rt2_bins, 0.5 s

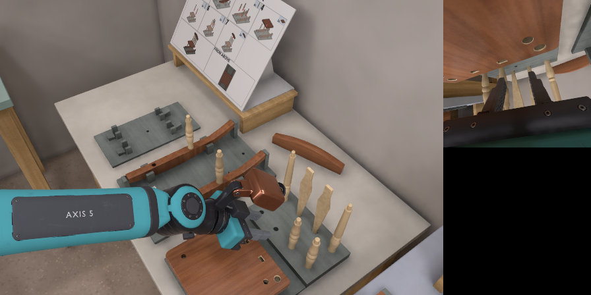R 776 -499 784, 55 -54 -64, 71 71 1, 40. Base. Camera 337 -621 1514, 61 30 -73, 44 -90 0

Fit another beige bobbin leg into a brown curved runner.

0 149 77 117 129 128 122 162 128 128 128
